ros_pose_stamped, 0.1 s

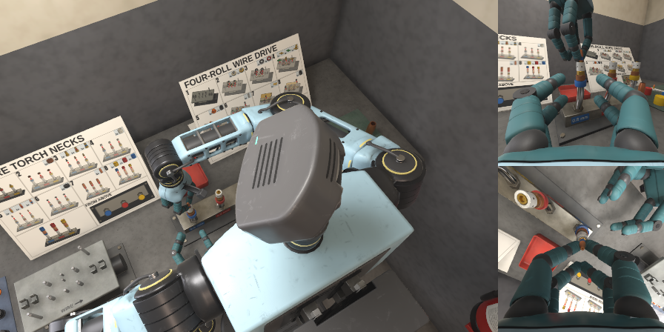R 374 136 176, 0 0 -100, -60 80 0, 2, tips 17 -7 130, 19 11 131, -19 4 130, -19 -5 130. L 290 152 119, 90 -38 22, -39 -92 0, 42, tips 19 29 131, 19 -30 132, -19 -29 131, -19 29 131. Base. Camera -88 165 1079, 45 -23 -86, -49 -87 -2
right_pose: {position: {x: 0.3735, y: 0.1360, z: 0.1761}, orientation: {x: -0.316, y: 0.949, z: -0.001, w: 0.001}}
right_gripper: {position: 0.0018}
right_thumb: {thumb_x: 0.0174, thumb_y: -0.0066, thumb_z: 0.1298}
right_index: {index_x: 0.0186, index_y: 0.0114, index_z: 0.1306}
right_middle: {middle_x: -0.0186, middle_y: 0.0043, middle_z: 0.1300}
right_ring: {ring_x: -0.0186, ring_y: -0.0054, ring_z: 0.1300}
left_pose: {position: {x: 0.2905, y: 0.1520, z: 0.1193}, orientation: {x: 0.613, y: -0.124, z: 0.765, w: 0.156}}
left_gripper: {position: 0.0422}
left_thumb: {thumb_x: 0.0186, thumb_y: 0.0288, thumb_z: 0.1311}
left_index: {index_x: 0.0186, index_y: -0.0296, index_z: 0.1315}
left_middle: {middle_x: -0.0186, middle_y: -0.0286, middle_z: 0.1314}
left_ring: {ring_x: -0.0186, ring_y: 0.0289, ring_z: 0.1311}
base: {forward: 0.0000, left: 0.0000, turn_left: 0.000}

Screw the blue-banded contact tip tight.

right_pose: {position: {x: 0.3753, y: 0.1313, z: 0.1765}, orientation: {x: -0.241, y: 0.971, z: -0.002, w: 0.001}}
right_gripper: {position: 0.0000}
right_thumb: {thumb_x: 0.0187, thumb_y: 0.0127, thumb_z: 0.1189}
right_index: {index_x: 0.0166, index_y: -0.0206, index_z: 0.1096}
right_middle: {middle_x: -0.0186, middle_y: -0.0254, middle_z: 0.1090}
right_ring: {ring_x: -0.0186, ring_y: 0.0245, ring_z: 0.1091}
left_pose: {position: {x: 0.2901, y: 0.1515, z: 0.1195}, orientation: {x: 0.613, y: -0.124, z: 0.765, w: 0.155}}
left_gripper: {position: 0.0419}
left_index: {index_x: 0.0186, index_y: -0.0292, index_z: 0.1315}
left_middle: {middle_x: -0.0186, middle_y: -0.0284, middle_z: 0.1311}
left_ring: {ring_x: -0.0186, ring_y: 0.0292, ring_z: 0.1311}
base: {forward: -0.0001, left: 0.0000, turn_left: 0.000}
